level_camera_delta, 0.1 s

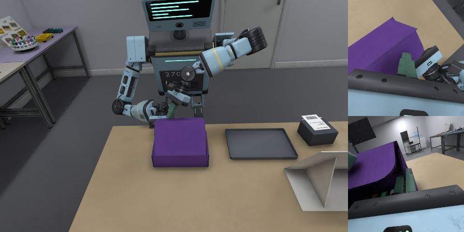R -123 675 772, -11 -6 -99, -99 6 10, 2. L -60 607 818, -46 82 -35, -60 1 80, 0. Base. Camera 782, -4 60 80, 100 6 0

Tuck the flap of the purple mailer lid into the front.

R500500500499500500498 L501498499500500500500 B500500500
